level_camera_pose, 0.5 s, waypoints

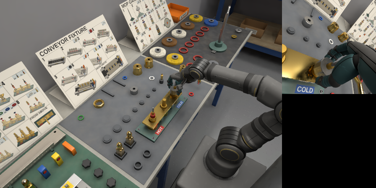R 149 686 689, 1 100 -1, -50 1 87, 43, tips 12 12 105, 21 67 106, 5 67 106. Base. Camera 779, 0 72 69, 100 1 0
R537672422501600499450501587043t500500500i500500500m500500500 B500500500

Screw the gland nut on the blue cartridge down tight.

R537672423500600500403500476043t500499500i499500500m500501500
